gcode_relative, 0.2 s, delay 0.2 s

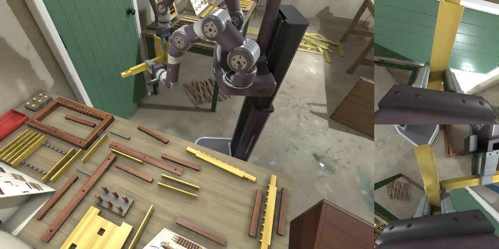R 430 -229 267, 0 0 -100, 70 71 0, 22. L 531 -133 198, 71 -71 0, 0 -1 100, 35. Base. Camera 261 903 845, 2 -66 -75, -100 -4 2

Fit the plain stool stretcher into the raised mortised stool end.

T1 G91 G1 X0.0 Y0.0 Z0.0 A0.0 B0.0 C0.0 S0.0
T2 G91 G1 X-1.5 Y-1.2 Z0.1 A0.0 B0.0 C0.0 S0.1
